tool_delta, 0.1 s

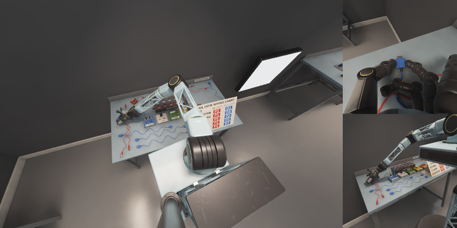R -540 1024 574, -77 63 7, 13 5 99, 20, tips 0 -20 175, 30 123 159, 0 23 179, -30 -25 119. Camera 1895, 0 85 53, 100 0 0

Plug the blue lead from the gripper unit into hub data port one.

R509500491500496498485t500510496i500502498m500484494r500500500
